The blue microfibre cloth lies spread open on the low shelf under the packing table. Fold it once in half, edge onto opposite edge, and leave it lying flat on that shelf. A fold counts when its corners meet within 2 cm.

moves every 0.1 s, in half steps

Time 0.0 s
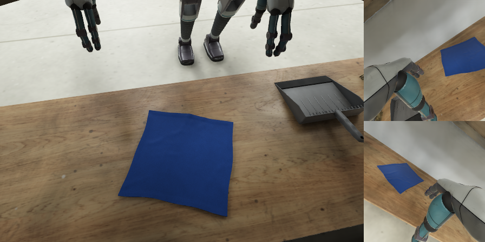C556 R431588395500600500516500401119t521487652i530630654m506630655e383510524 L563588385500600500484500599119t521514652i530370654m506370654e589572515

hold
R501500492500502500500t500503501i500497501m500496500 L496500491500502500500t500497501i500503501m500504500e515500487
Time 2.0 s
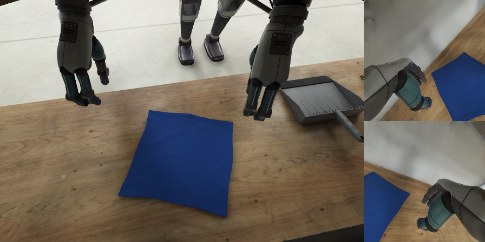C556 R446589335500600500479500402048t521524653i530592654m506593655e412543469 L541590323501600501521499598049t522476653i530407654m506407654e612546443

L500498500498500501500
hold
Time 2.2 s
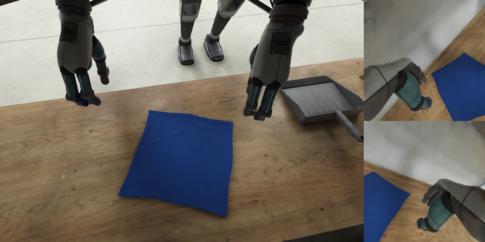C556 R446590335500600500479500402050t521523653i530593654m506593655e412543469 L541590323500600500521500598049t522477653i530407654m506407654e612547443

R503504500 L500502500
R503514500e510522503 L500512500e487522506
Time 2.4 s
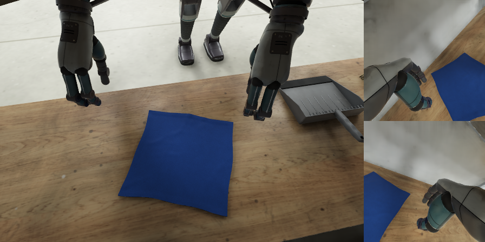C556 R447590335500600500479500402050t521523653i530593654m506593655e412544469 L541590323500600500521500598049t522477653i530407654m506407654e612547443

R501528502e512540504 L500528500e478544510
R500542503502500499500e512554504 L500544503e476562512
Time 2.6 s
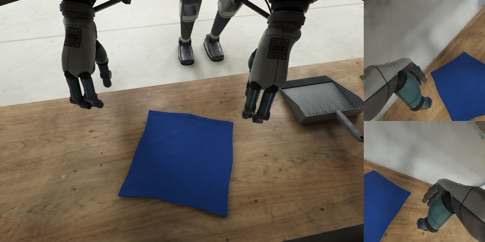C556 R447594335500600500479500402050t521523653i530593654m506593655e413547469 L541594324500600500521500598049t522477653i530407654m506407654e610551444

R498548501e511556502 L500550500500500500500e480564509
R500558500e514560502 L498558501e477566509
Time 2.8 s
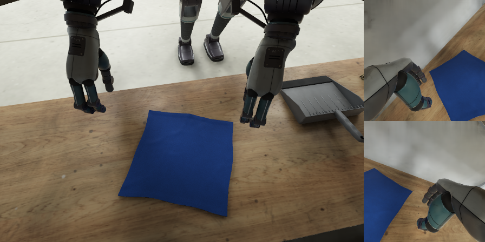C556 R447599335500600501479501402050t521523653i530593654m506593655e415553470 L541599323500600500521500598049t522477653i530407654m506407654e608558446

R500554500e510556500 L500554500e482562505
R500546500e504552499 L500548500502500499500e488560504
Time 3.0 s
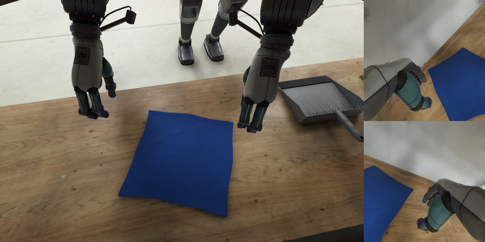C556 R447605335500600501479501402050t521523653i530593654m506593655e416559470 L541605323500600501521500598049t522477653i530407654m506407654e606564446

R500542500e502550499 L500542500e490558500
R500544500e503552498 L498544501500500500500e490560502
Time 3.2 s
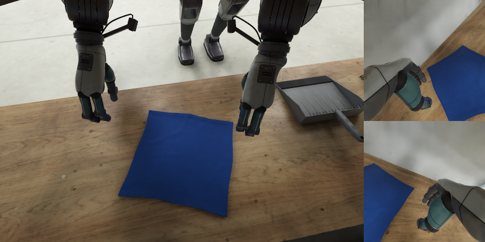C556 R447609335500600501479501402050t521523653i530593654m506593655e416564470 L541609324500600501521499598049t522477653i530407654m506407654e604570446

R500544500e503552498 L500546500e490560502
R500540500e503552498 L502544499e493558500
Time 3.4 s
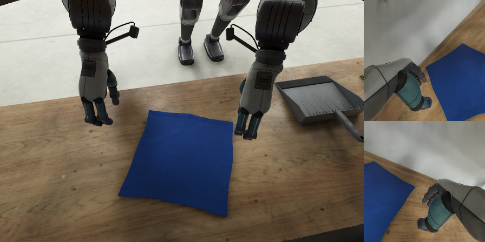C556 R447614335500600500479501402050t521523653i530593654m506593655e416570470 L541614324500600501521499598049t522477653i530407654m506407654e603577447

R500542500e503552498 L500540500e493558500
R500542500e502550496 L499540498e490558500
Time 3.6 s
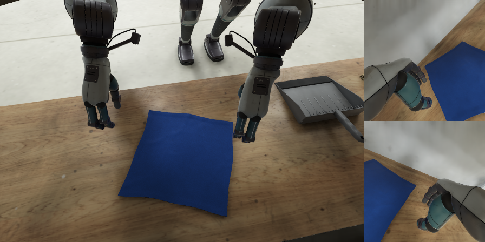C556 R447618335500600500479500402050t521523653i530593654m506593655e417575470 L541618324500600501521499598049t522477653i530407654m506407654e603582447

R500542500e502550496 L499542498e490558500
R499542498e503550498 L499542498e490558500
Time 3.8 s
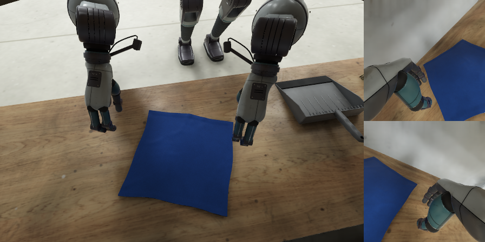C556 R447622335500600500479500402050t521523653i530593654m506593655e417580470 L541623323500600501521499598049t522477653i530407654m506407654e602589447

R502542499e503552498 L500540500e490558502
R502542499e503550498 L500542500e488558504
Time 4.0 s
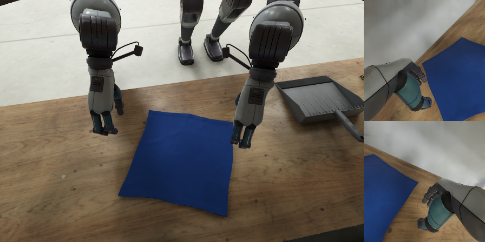C556 R447627335500600500479500402050t521523653i530593654m506593655e417586470 L541627323500600501521499598049t522477653i530407654m506407654e601595447

R502538499e503550498 L502538499e488556501
R499536498e504550499 L500534497e487554502
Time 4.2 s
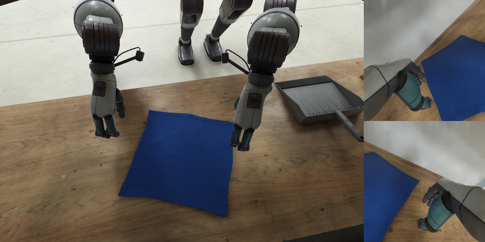C556 R447631335500600500479500402050t521523653i530593654m506593655e417591470 L541631323500600501521499598049t522477653i530407654m506407654e599600447

R500530500e504548499 L499528498e486552500
R500520500e504536499 L500520500499500498500e485538503
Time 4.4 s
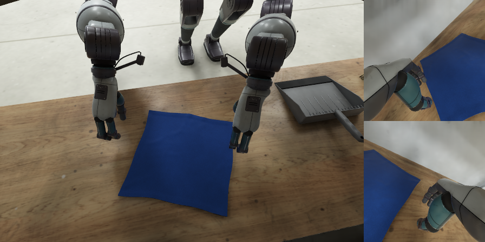C556 R447634335500600500479500402050t521523653i530593654m506593655e418596469 L541634323500600501521499598049t522477653i530407654m506407654e598606447

R500508500e506520501 L500508500e485520506
hold
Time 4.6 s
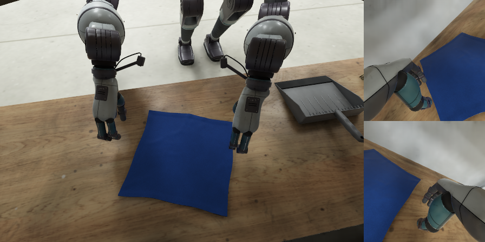C556 R447634335500600500479500402050t521523653i530593654m506593655e418598469 L541634323500600500521500598049t522477653i530407654m506407654e596608448

hold
L500502500500500500500
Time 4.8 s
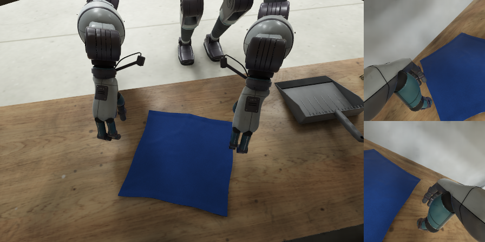C556 R447634335500600500479500402050t521523653i530593654m506593655e419598469 L541634323500600500521500598049t522477653i530407654m506407654e596608448

L500502500
R500500497 L499502498
R504502485 L495502486e512490482
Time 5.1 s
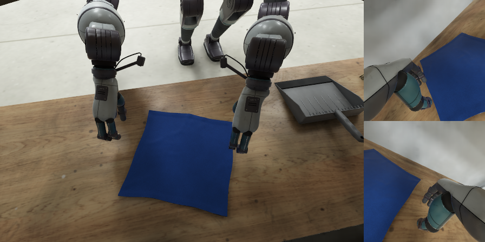C556 R447634335500600500479500402050t521523653i530593654m506593655e419598469 L541634323500600500521500598049t522477653i530407654m506407654e596608448

R507502468 L490502468e525478458
R512504448 L484504445e532462434
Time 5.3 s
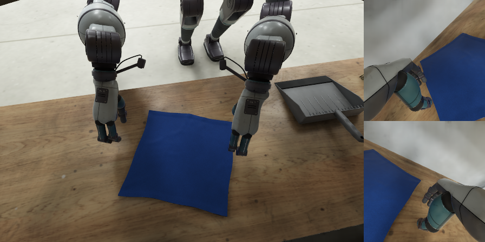C556 R447634332500600500479500402050t521523653i530593654m506593655e420599466 L540634320500600500521500598049t522477653i530407654m506407654e598606444

R515504434 L475506430e530448418
R519506423 L471506417e514440412
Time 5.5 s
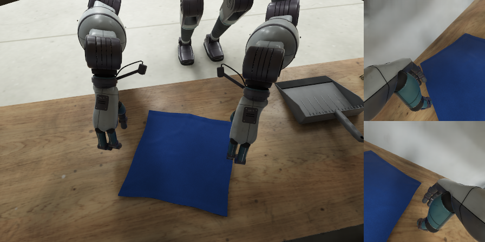C556 R449635325500600501479501402050t521523653i530593654m506593655e422599460 L538635313501600500521500598049t522477653i530407654m506407654e601601435

R520506417 L470506411e484442418
R521508415 L466506409e460444425
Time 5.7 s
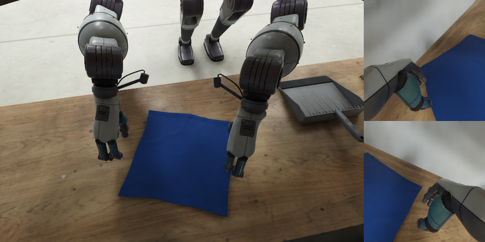C556 R451636317500600501479501402050t521523653i530593654m506593655e426599452 L535636304501600501521499598049t522477653i530407654m506407654e600595426

R518508414 L463508409e467432421
R520512413 L465514408e480414412
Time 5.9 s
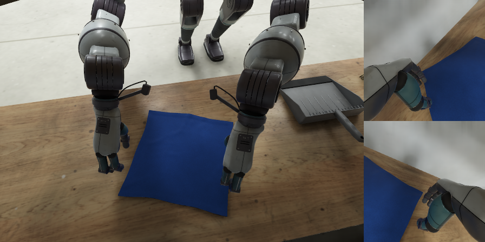C556 R453636308500600501479501402050t521523653i530593654m506593655e430598443 L531637295501600501521499598049t522477653i530407654m506407654e595588418

R521516412496500501500 L470518409e480402409
R519524423 L474522418e467406421
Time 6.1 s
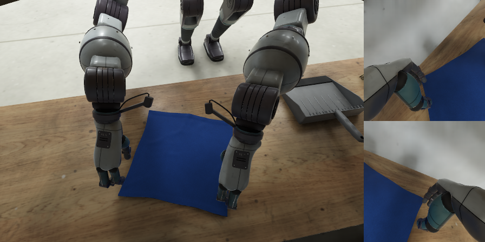C556 R455638299500600501479501402050t521523653i530593654m506593655e434597435 L527639285501600501521499598049t522477653i530407654m506407654e593577408

R517530437 L481524431498500504500e455416436
R511532456 L484526450e452434456
